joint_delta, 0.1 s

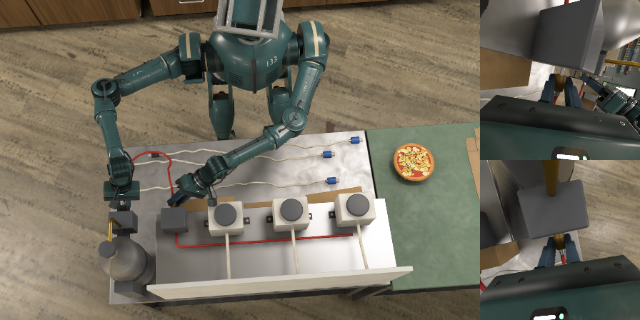R joints 113 65 -102 80 -97 83 -166, 548 -481 215, 35 -17 -92, -3 -98 18, 18. L joints 90 -19 -81 46 86 -41 73, 543 -313 210, 33 -76 -56, -2 -60 80, 18. Torso joints 316. Base. Camera 1005 -98 1804, -35 1 -94, 10 100 -2

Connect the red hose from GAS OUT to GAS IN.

R500502501504495493503482 L510516478530483517544482 B500500500
